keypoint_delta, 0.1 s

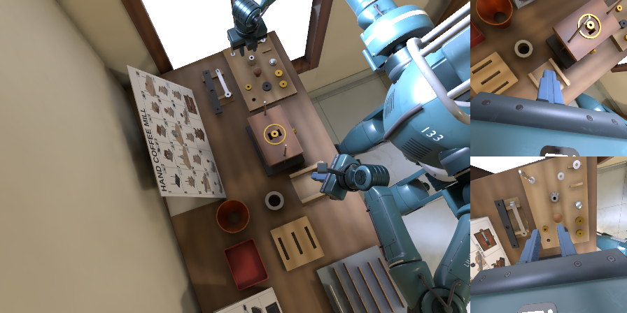R -54 1066 701, -3 100 9, 93 0 37, 31. L 135 1055 274, -49 84 25, 44 -1 90, 0. Base. Camera 1241, -8 95 31, 100 9 0

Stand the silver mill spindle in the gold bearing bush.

R472501536498500503498500503 L500500500501500504497500495 B500500500
